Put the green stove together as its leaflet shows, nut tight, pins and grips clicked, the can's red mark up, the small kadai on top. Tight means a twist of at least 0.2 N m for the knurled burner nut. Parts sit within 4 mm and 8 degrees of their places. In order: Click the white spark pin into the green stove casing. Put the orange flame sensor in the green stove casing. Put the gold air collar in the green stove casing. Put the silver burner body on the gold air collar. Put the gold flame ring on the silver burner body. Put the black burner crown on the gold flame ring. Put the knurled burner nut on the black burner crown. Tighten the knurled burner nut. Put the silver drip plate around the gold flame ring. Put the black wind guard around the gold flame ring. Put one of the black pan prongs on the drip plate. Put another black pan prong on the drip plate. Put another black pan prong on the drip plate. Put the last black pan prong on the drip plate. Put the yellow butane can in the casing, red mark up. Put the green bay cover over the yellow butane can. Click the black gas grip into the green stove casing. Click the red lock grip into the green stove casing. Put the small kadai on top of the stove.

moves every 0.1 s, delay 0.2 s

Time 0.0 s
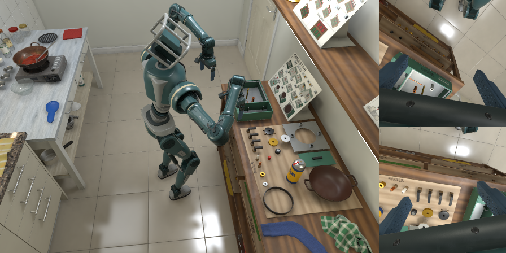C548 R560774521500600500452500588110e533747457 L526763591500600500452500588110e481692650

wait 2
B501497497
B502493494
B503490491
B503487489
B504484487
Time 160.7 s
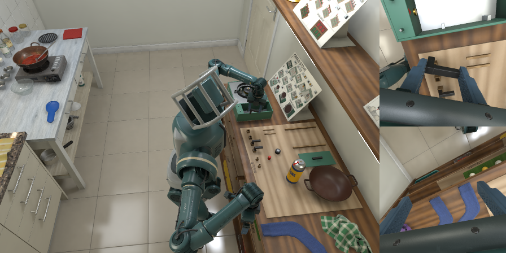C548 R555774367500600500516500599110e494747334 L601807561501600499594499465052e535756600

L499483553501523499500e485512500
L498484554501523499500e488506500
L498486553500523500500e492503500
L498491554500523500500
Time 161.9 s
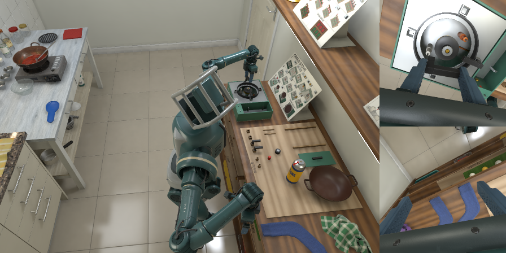C548 R555774367500600500516500599110e494747334 L600800629500600496523496403052e532757600

L502524518
L502523506
L502519501
L501511499
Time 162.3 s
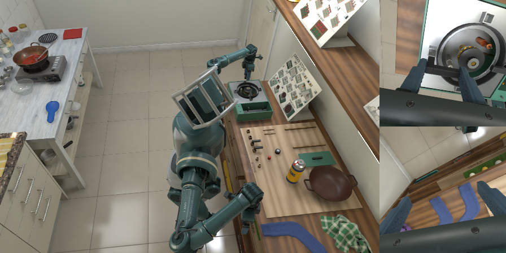C548 R555774367500600500516500599110e494747334 L600809639500600496512496401052e537755600

hold
hold
hold
L501504500500501500500
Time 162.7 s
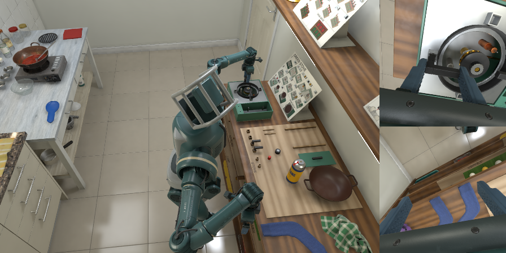C548 R555774367500600500516500599110e494747334 L600812638500600497512497401052e537755600

L501508500
L500509500
L500507500
L499505500
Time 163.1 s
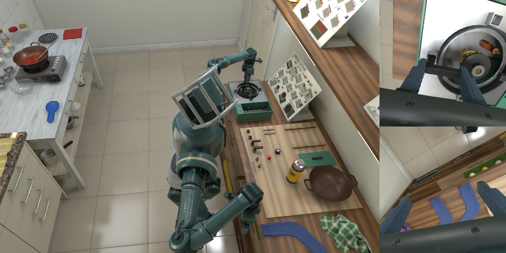C548 R555774367500600500516500599110e494747334 L600814638500600497511497401052e537755600

hold
hold
hold
L499505500
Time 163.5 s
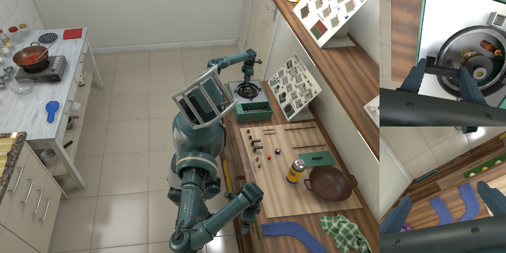C548 R555774367500600500516500599110e494747334 L600815638500600497511497401052e537755600

L499509500500500500514
L499508500500500500512
hold
hold
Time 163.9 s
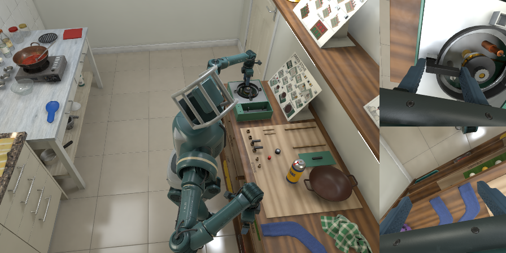C548 R555774367500600500516500599110e494747334 L600818638500600497511497401064e537756600

hold
hold
hold
hold
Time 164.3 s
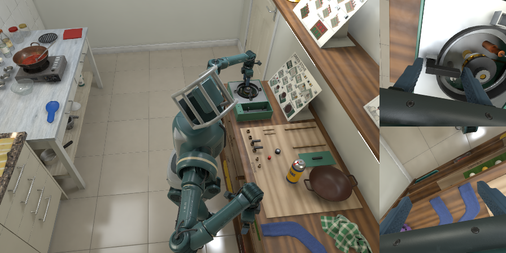C548 R555774367500600500516500599110e494747334 L600818638500600497511497401064e537756600

L501500500
hold
L501500500
hold
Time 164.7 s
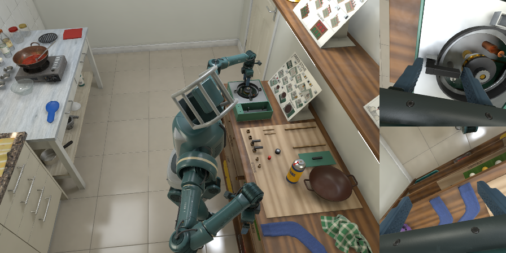C548 R555774367500600500516500599110e494747334 L600818638500600497511497401064e537755600

hold
L500491500500500500510
L500481498
L501474488500505500500e493503500
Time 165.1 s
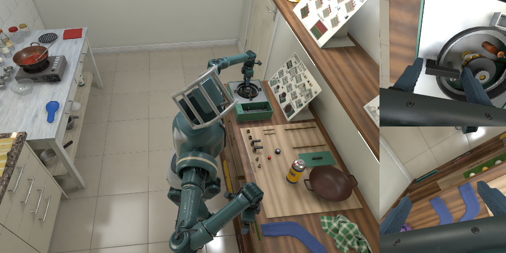C548 R555774367500600500516500599110e494747334 L600817638500600497511497401069e537755600

L501472476500511501500e488506500
L500477462500516501500e483508501
L499485451500520500500e481510501
L500492444500522500500
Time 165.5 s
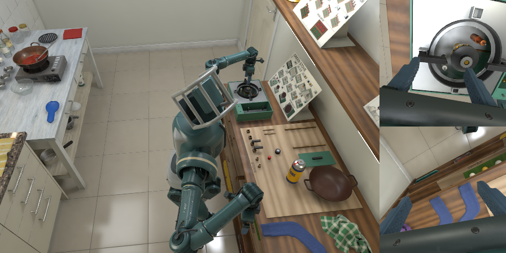C548 R555774367500600500516500599110e494747334 L601806629500600497498497400074e532757600

L501496441500522500500
L502498440500522500500
L502499440500521500500
L503501439499521500500
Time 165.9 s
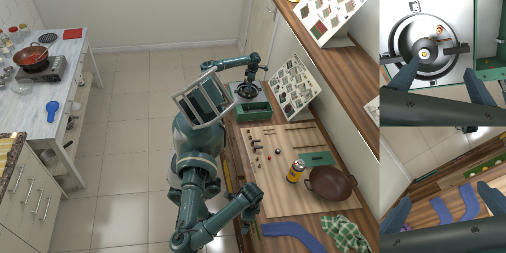C548 R555774367500600500516500599110e494747334 L601804605500600499467499406074e527760600

L503503439499521501500e511499499
L502507440499522501500
L502510441499521500500
L502515441499521500500
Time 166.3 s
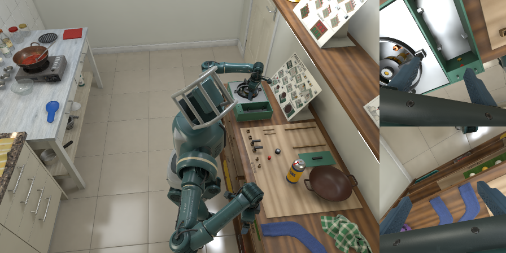C548 R555774367500600500516500599110e494747334 L601804581499600500440499420074e530759600

L503516441500521500500
L502516443500521500500
L501515443499521500500
L500516444499521500500
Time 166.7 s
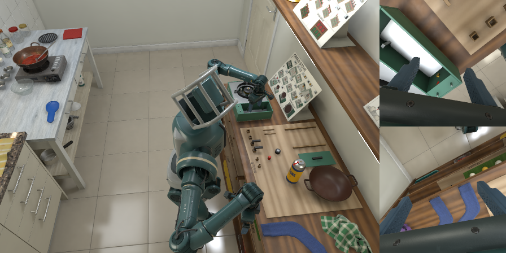C548 R555774367500600500516500599110e494747334 L602810557499600501419500441074e541754599

L501517444499521499500
L501518444499521499500e547486479
L501518444499520500500e549488476
L502519447499518500500e548492472
